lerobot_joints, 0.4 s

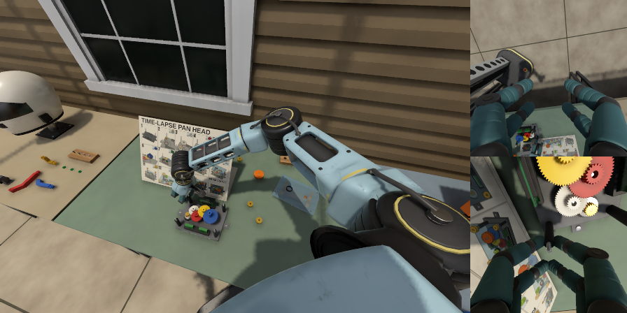R joints 81 19 -112 81 -104 54 131, 519 -36 67, 20 12 -97, -49 87 0, 8, tips 19 -11 131, 19 13 131, -19 6 128, -19 -6 128. L joints 96 120 -68 126 -75 114 44, 236 473 371, 0 0 -100, 82 57 0, 40, tips 19 28 131, 19 -28 131, -19 -28 131, -19 27 131. Torso joints 796. Base. Head -30 48. Camera 121 -37 675, 58 -34 -74, -50 -87 0
{"right_j1.pos": 81.5, "right_j2.pos": 18.8, "right_j3.pos": -111.9, "right_j4.pos": 81.4, "right_j5.pos": -104.5, "right_j6.pos": 53.7, "right_j7.pos": 130.9, "right_grip.pos": 7, "right_thumb_x.pos": 19.1, "right_thumb_y.pos": -11.0, "right_thumb_z.pos": 130.5, "right_index_x.pos": 18.6, "right_index_y.pos": 12.9, "right_index_z.pos": 130.6, "right_middle_x.pos": -18.6, "right_middle_y.pos": 5.7, "right_middle_z.pos": 128.1, "right_ring_x.pos": -18.6, "right_ring_y.pos": -6.5, "right_ring_z.pos": 127.9, "left_j1.pos": 96.3, "left_j2.pos": 119.6, "left_j3.pos": -67.8, "left_j4.pos": 126.2, "left_j5.pos": -75.5, "left_j6.pos": 113.6, "left_j7.pos": 44.0, "left_grip.pos": 36, "left_thumb_x.pos": 18.6, "left_thumb_y.pos": 28.1, "left_thumb_z.pos": 131.1, "left_index_x.pos": 18.6, "left_index_y.pos": -28.1, "left_index_z.pos": 131.3, "left_middle_x.pos": -18.6, "left_middle_y.pos": -28.1, "left_middle_z.pos": 131.3, "left_ring_x.pos": -18.6, "left_ring_y.pos": 27.5, "left_ring_z.pos": 131.2, "t1.pos": 796.2, "forward.pos": 0.0, "left.pos": 0.0, "turn_left.pos": 0.0, "pan.pos": -30.0, "tilt.pos": 48.0}

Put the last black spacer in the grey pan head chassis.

{"right_j1.pos": 81.3, "right_j2.pos": 18.7, "right_j3.pos": -111.9, "right_j4.pos": 81.1, "right_j5.pos": -104.6, "right_j6.pos": 53.6, "right_j7.pos": 130.8, "right_grip.pos": 11, "right_thumb_x.pos": 19.1, "right_thumb_y.pos": -14.4, "right_thumb_z.pos": 130.7, "right_index_x.pos": 18.6, "right_index_y.pos": 16.3, "right_index_z.pos": 130.8, "right_middle_x.pos": -18.6, "right_middle_y.pos": 8.9, "right_middle_z.pos": 128.3, "right_ring_x.pos": -18.6, "right_ring_y.pos": -9.9, "right_ring_z.pos": 128.2, "left_j1.pos": 96.3, "left_j2.pos": 119.6, "left_j3.pos": -67.9, "left_j4.pos": 126.2, "left_j5.pos": -75.5, "left_j6.pos": 113.6, "left_j7.pos": 44.0, "left_grip.pos": 36, "left_thumb_x.pos": 18.6, "left_thumb_y.pos": 27.8, "left_thumb_z.pos": 131.2, "left_index_x.pos": 18.6, "left_index_y.pos": -28.5, "left_index_z.pos": 131.3, "left_middle_x.pos": -18.6, "left_middle_y.pos": -28.5, "left_middle_z.pos": 131.3, "left_ring_x.pos": -18.6, "left_ring_y.pos": 28.6, "left_ring_z.pos": 131.3, "t1.pos": 796.2, "forward.pos": 0.2, "left.pos": 0.1, "turn_left.pos": 0.0, "pan.pos": -30.0, "tilt.pos": 48.0}
